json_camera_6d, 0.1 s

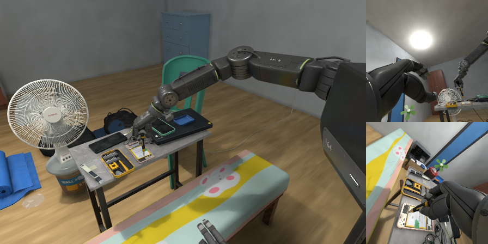R -158 66 884, -7 84 54, -96 8 -25, 6, tips 15 30 104, 20 49 105, 6 48 104, -9 36 47, -18 35 42. L 60 261 530, -44 -27 86, 43 77 46, 40, tips 13 -13 104, 20 -66 105, 5 -66 105, -9 -34 56, -18 -33 50. Camera 602, 0 -87 -50
{"right": {"position": [-0.158, 0.066, 0.884], "rotation": [0.256, 0.538, -0.803, -0.964, 0.084, -0.251], "gripper": 0.006, "thumb": [0.015, 0.030, 0.104], "index": [0.020, 0.049, 0.105], "middle": [0.006, 0.048, 0.104], "ring": [-0.009, 0.036, 0.047], "little": [-0.018, 0.035, 0.042]}, "left": {"position": [0.060, 0.261, 0.530], "rotation": [0.789, -0.573, 0.221, 0.431, 0.774, 0.464], "gripper": 0.040, "thumb": [0.013, -0.013, 0.104], "index": [0.020, -0.066, 0.105], "middle": [0.005, -0.066, 0.105], "ring": [-0.009, -0.034, 0.056], "little": [-0.018, -0.033, 0.050]}}

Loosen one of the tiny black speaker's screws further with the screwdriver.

{"right": {"position": [-0.160, 0.067, 0.886], "rotation": [0.607, 0.443, -0.660, -0.790, 0.248, -0.560], "gripper": 0.000, "thumb": [0.013, 0.047, 0.098], "index": [0.018, 0.039, 0.101], "middle": [0.005, 0.040, 0.099], "ring": [-0.009, 0.036, 0.047], "little": [-0.018, 0.035, 0.042]}, "left": {"position": [0.060, 0.261, 0.530], "rotation": [0.789, -0.573, 0.222, 0.431, 0.774, 0.463], "gripper": 0.040, "thumb": [0.013, -0.013, 0.104], "index": [0.020, -0.066, 0.105], "middle": [0.005, -0.066, 0.105], "ring": [-0.009, -0.034, 0.055], "little": [-0.018, -0.033, 0.050]}}
